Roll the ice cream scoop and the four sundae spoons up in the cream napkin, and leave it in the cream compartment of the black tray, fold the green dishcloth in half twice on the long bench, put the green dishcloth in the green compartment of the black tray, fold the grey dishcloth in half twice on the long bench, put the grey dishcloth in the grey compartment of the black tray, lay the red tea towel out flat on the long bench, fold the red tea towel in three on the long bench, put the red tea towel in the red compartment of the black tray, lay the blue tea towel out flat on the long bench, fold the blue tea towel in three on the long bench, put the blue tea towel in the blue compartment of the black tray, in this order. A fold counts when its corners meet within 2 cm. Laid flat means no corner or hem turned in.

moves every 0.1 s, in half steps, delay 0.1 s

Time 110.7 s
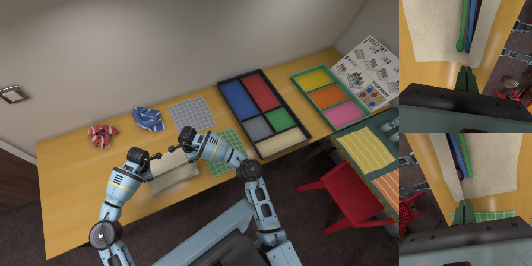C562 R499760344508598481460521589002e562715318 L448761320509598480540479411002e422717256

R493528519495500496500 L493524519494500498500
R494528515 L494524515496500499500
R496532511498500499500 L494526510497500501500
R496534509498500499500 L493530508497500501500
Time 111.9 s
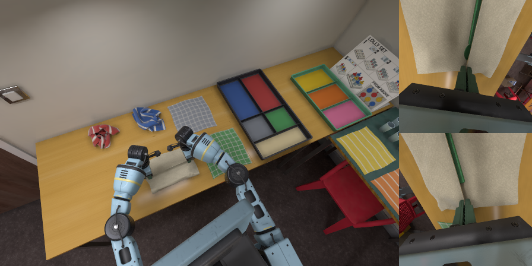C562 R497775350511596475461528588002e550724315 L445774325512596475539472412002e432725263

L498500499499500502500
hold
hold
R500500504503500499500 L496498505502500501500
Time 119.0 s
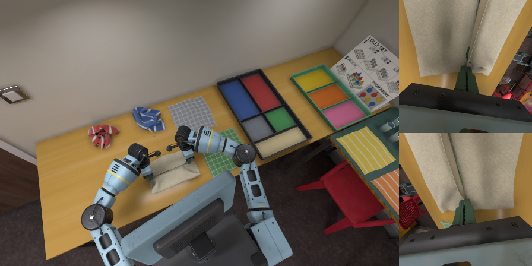C562 R497776349514594469462534586002e562725340 L446776325514594469539466414002e406728272

R514500475 L514498475 B514501500
R513500477 L511500476 B513501500
R510500480 L510500480 B511501500
R509500482 L509500482 B510501500
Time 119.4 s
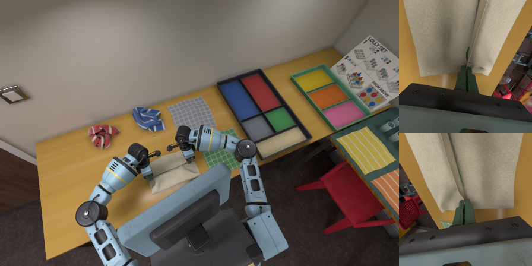C562 R497776349514594469462534586002e564725346 L446776325514594469539466414002e400727275

R508500484 L508498484 B509501500
R507500488 L507500488 B507501500
R505500491 L505500491498502499500 B505501500
R505498493 B503500500
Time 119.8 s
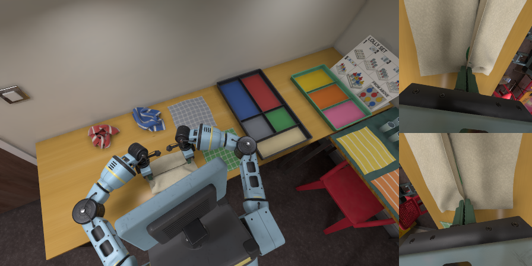C562 R497776349514594469462534586002e564725350 L446776325514594469539466414002e397727277

L501500496
hold
hold
hold
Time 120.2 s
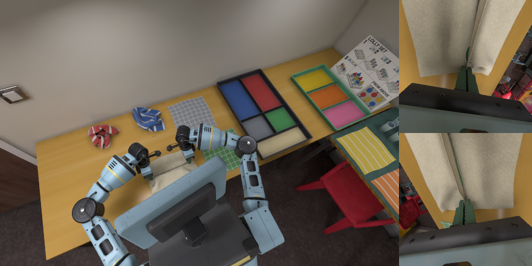C562 R497776349514594469462534586002e565725351 L446776324514594468538465414002e396728277

hold
hold
hold
R500500500494500498500 L500500500494500498500
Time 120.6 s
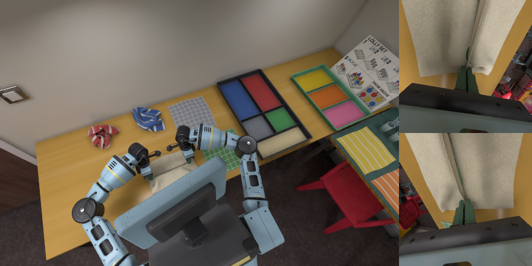C562 R497776349514594469462534586002e565725351 L446776324514594468538465414002e396728277

R499498502487500495500 L502500501487500495500
R499500502480500490500 L501500503479500492500e519500516
R499502502475500488500e467502498 L501500503475500488500e526492521
R499500504473500487500e461496496 L499500504475500488500e529490524
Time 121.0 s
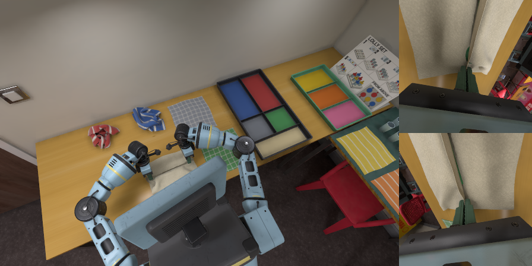C562 R497776349518590461464543583002e562726350 L446776325517590460537456418002e399728279

R497498503472500489500e457494494 L499500504475500488500e531494525
R497500501474498490500e455498493 L499498502472500489500e534496524
R497500501475500488500e454500491 L499500502474500490500e536500525
R499498502478500489500 L499500502480500490500
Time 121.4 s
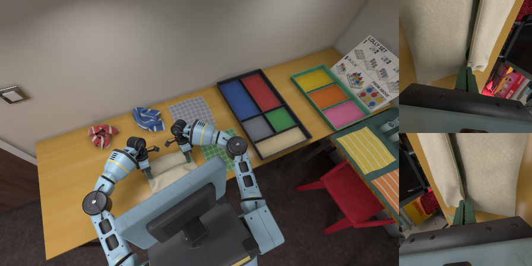C562 R496776349525579443468562572002e553726349 L446776325525578443532438429002e405727285

R499498502485500494500e471504493 L499500502486500492500e523502518
R500502500493500497500 L500500500491500496500
hold
R500500500
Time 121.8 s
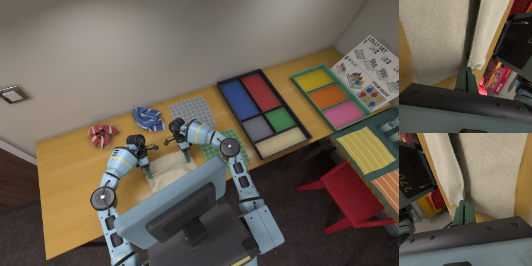C562 R496776350529570434471572564002e546726348 L446776326529570434528428437002e410727288

hold
hold
hold
hold
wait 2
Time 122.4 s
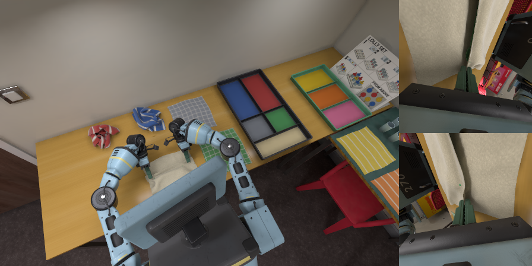C562 R496776350529570435471572564002e546726348 L446776326529569434528428437002e410727288

hold
hold
hold
hold
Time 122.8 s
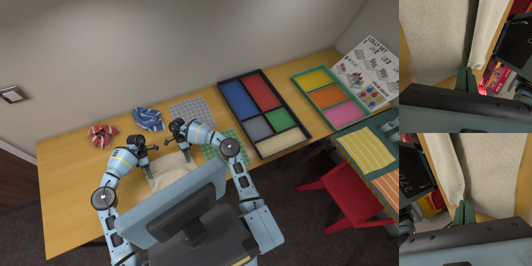C562 R496776350529570435471572564002e546726348 L446776326529569434528428437002e410727288

hold
hold
hold
hold
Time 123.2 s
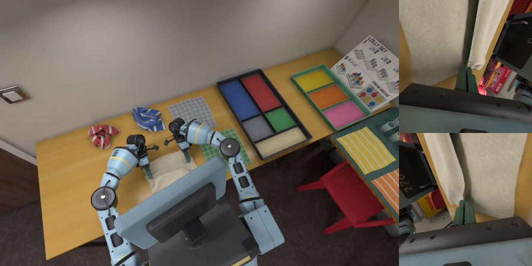C562 R496776350529570435471572564002e546726348 L446776326529569434528428437002e410727288

hold
R501498498500500500515 L501498496500500500514
R502494494500500500518e502488501 L502494494500500500518e494488498
R505492493e504480501 L505492493e495480496
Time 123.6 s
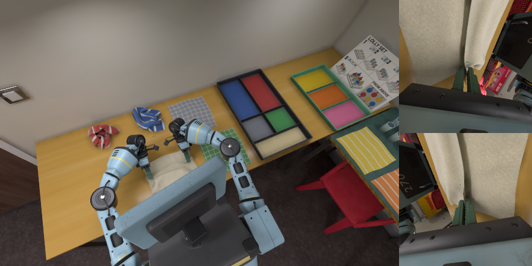C562 R496775349529570435471572564010e546726348 L446775325529569434528428437016e410727288

R504490495e504480500 L504492495e497482497
R499488502504500501500e501480498 L500490504506500502500e498480499
R493484512509500504500e499476497 L495486513511500504500e502472501
R490478520517500507500e501470498 L491476522517500507500
